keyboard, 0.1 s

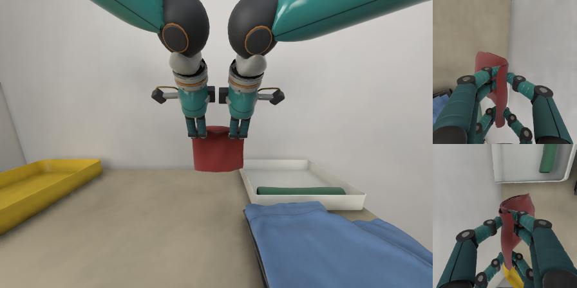R 50 65 407, -1 70 71, 0 71 -70, 2, tips 0 -10 144, 12 9 146, -12 8 145. L -44 62 408, 1 71 71, 1 -71 71, 1, tips 0 9 144, 12 -9 145, -12 -9 145. Base. Head 0 14. Camera 288, 0 25 97, 100 0 0

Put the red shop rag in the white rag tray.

R> x2 L> x1 B 11 -16 0.0
